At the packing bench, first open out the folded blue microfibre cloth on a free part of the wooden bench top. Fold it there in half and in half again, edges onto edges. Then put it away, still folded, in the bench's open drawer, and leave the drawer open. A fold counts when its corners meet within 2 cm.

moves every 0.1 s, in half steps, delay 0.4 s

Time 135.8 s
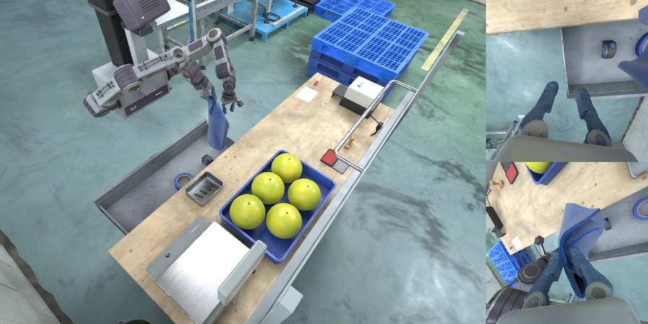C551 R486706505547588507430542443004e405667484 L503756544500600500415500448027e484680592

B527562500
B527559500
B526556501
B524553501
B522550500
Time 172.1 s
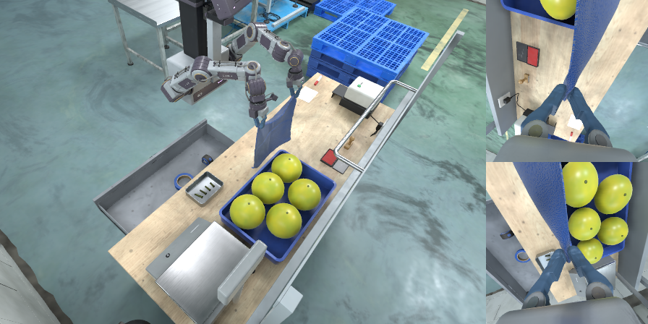C551 R534707466519597485576476439004e472665501 L579707522519597485424524561003e529661580

hold
hold
hold
hold
hold
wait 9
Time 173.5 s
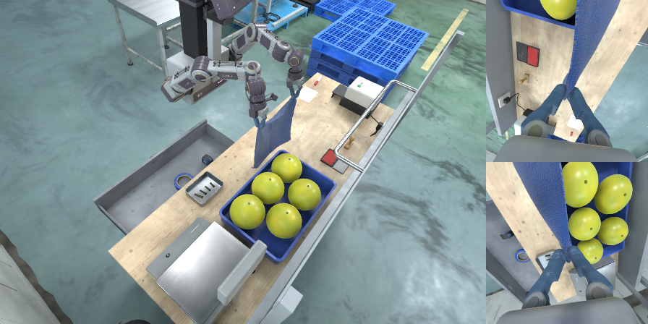C551 R534707466519597485576476439004e472665501 L579707522519597485424524561003e529661580

R510524493 L510524493
R514546488 L514546488
R498554501 L496554502
R472546524 L470546524e518486545
R442536545 L442536545
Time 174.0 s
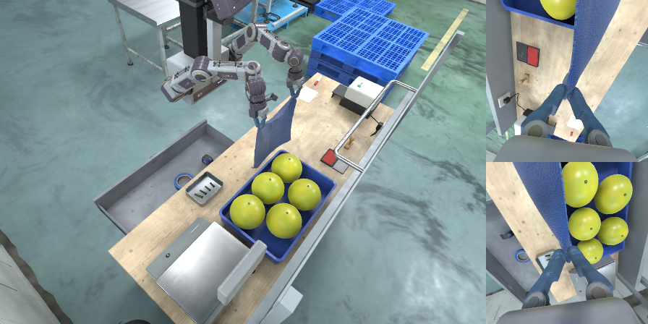C551 R534708466519597485576476439004e472665501 L579708522519597485424524561003e529661580

R429530559 L428532557
R424530562 L422532563
R424536562 L422536563502500504500
R426542561504500503500 L426540561
R426546558505500504500 L427546560503500505500
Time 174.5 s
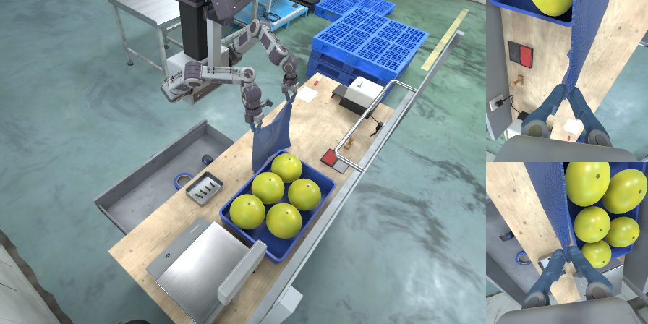C551 R529718470519597485576476439004e465665493 L575718526520597485424525561003e533660586

R425556559505500506500 L426556561505500506500
R425566559505500506500 L424566562506500508500
R425574559506500508500 L426572561506500508500
R428576557507500510500 L431574558506500508500e523514518
R434574552507500510500 L437572553506500508500
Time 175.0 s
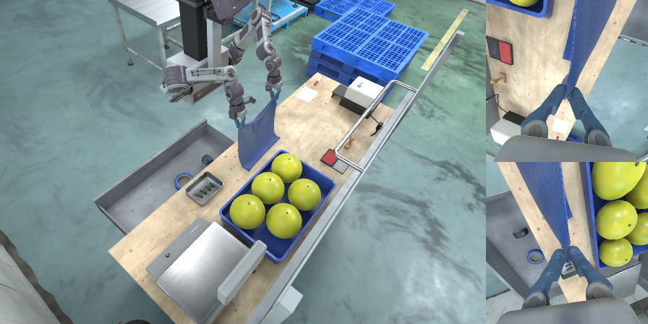C551 R513727484519597485576476439004e448663483 L557728540518597485424524561003e534656603

R442570545506500508500 L443568547506500508500
R449564540505500506500 L449564542
R457556535505500506500e517522485 L457556535503500505500
R472538524 L472536524
L488516511502500504500
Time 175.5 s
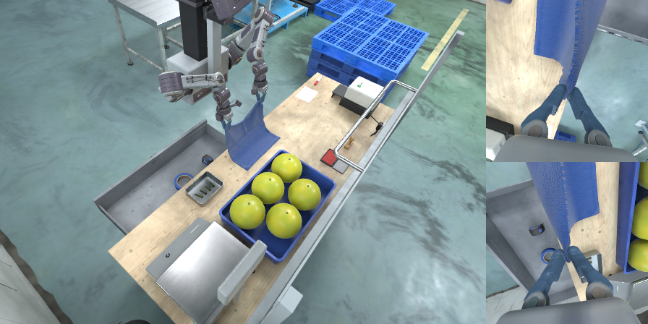C551 R497744497514598489577482439004e443667478 L542744552514598489423517562003e538657609

L496504502
hold
hold
hold
hold
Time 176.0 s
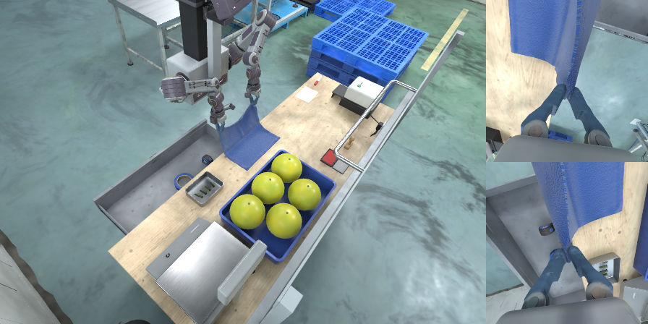C551 R490753503511599491577486438004e446670475 L535753558511599491423514562003e541660607

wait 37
R529510478504500503500 L529510478504500503500
R559522458505500506500 L559522456505500506500
R588540439507500510500 L585540438507500510500
R596556433508500512500 L596556433507500510500
R596574433508500512500 L598574432507500510500
R593586432507500510500 L596586433507500510500
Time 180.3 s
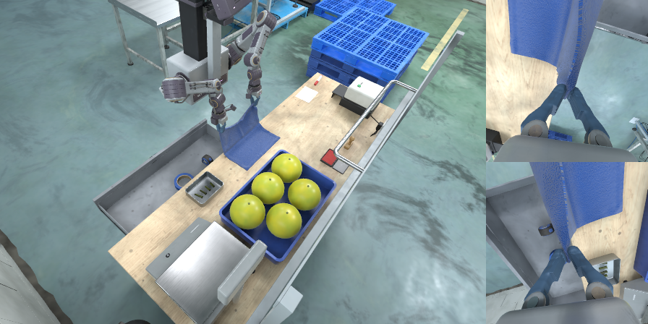C551 R492754501510599493578488438004e446671475 L537754556509599493423512562003e542660605

R585592438505500506500 L586592440505500506500
R574592446 L573592449
R555584458 L556584460
R540570468498500496500e534560505 L538572469
R522544482 L522546482
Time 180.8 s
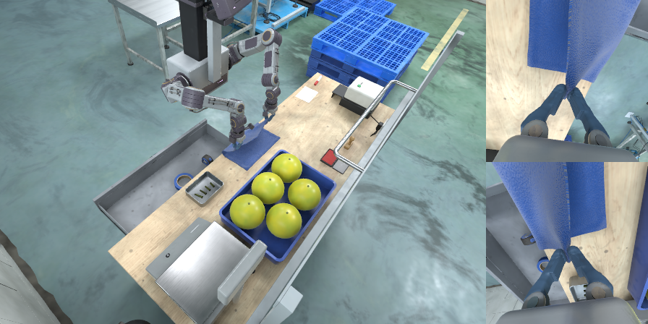C551 R514769486500600500578500438004e464681475 L558769541500600500422500563003e549673588

R510522493
R504506498
hold
hold
hold
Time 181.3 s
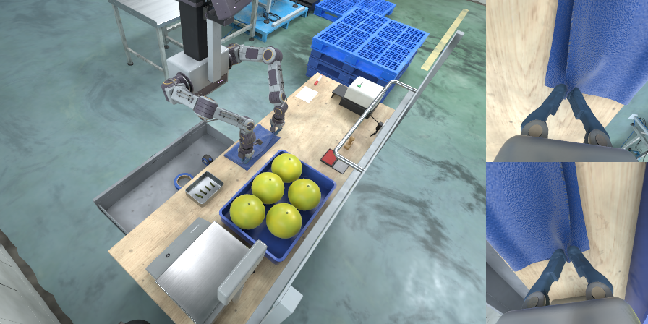C551 R524785478499600500578501438004e476696478 L568785533500600500422500563003e552689576

hold
hold
hold
hold
hold
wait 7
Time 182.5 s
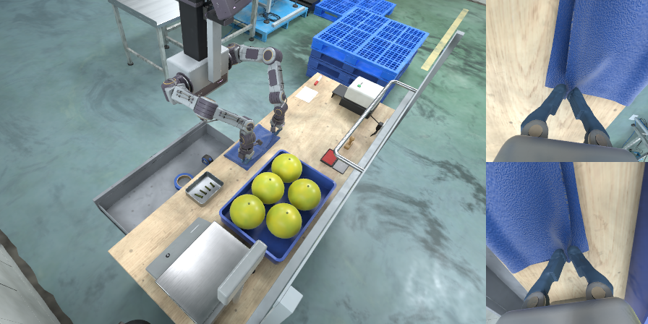C551 R524785478500600500578500438004e476696478 L569785533500600500422500563003e552689576

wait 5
R503508492 L509508491
R505516484 L517516485
R507518483 L519518481
R506512486500500500509 L517514485500500500510
R504506491
R504502495500500500522 L506502495499500498521
R504498498 L504498498
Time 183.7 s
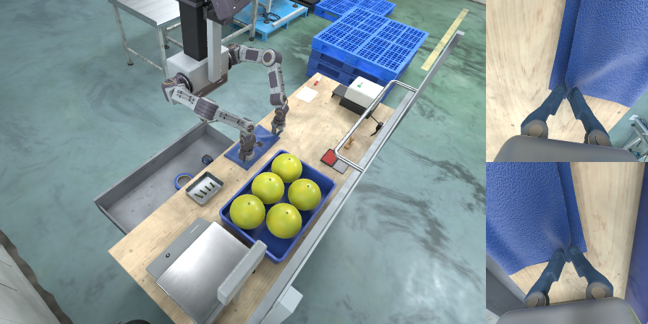C551 R524787476500600500578500438004e476697478 L570787532500600500422499563003e552691574

R504498498 L504496498
R509496491 L510496493
R516496483 L518498486
R520496478 L524498485
R519496479 L525496487
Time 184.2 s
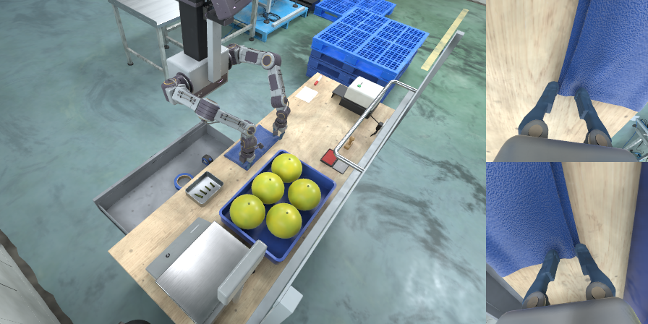C551 R525788475500600500578500438026e478699479 L572788530500600500422500563026e551694572

R509488482 L521488496500500500503
R495478482499500498504 L517478507500500500504
R484462481 L515462521
R477454481 L515454528e513466534
R482466487 L509464522e508474525
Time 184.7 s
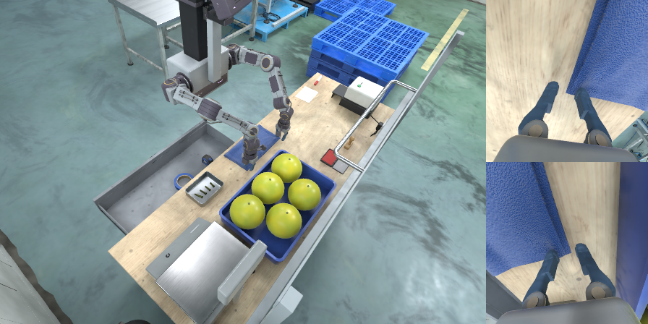C551 R529787471500600500578500438026e480700481 L577787528500600500422500563026e550696571

R490484494
L501496502
hold
hold
hold
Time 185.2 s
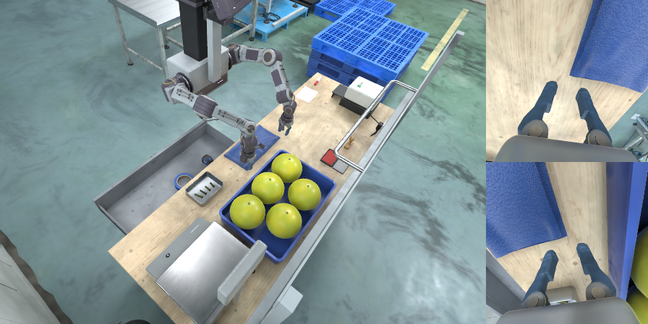C551 R526779467501600500578499438030e476694478 L580779532500600500422500562030e552691575

R500500500
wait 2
R481480507503516496500 L482502496500536500500
R465458516507530492500 L464504491500570500500
R452444520510538488500 L455510487498588501500
R448442522511540487500 L458514488498584501500
R449442524511542487500 L466518491500570500500
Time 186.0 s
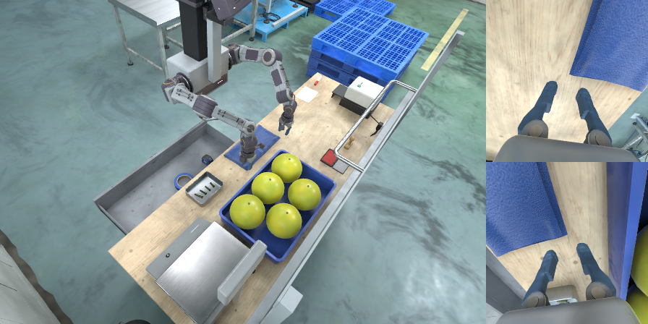C551 R525779467500600500578500438030e475694478 L580779532500600500422500562030e552691575

R451442523511542487497 L471520492500556500500
R451442523511542487500e408488471 L479524495500540500500
R453446522511538487500 L487528497500526500500
R467464515507526492500 L493532499500514500500
L497536499500506500493
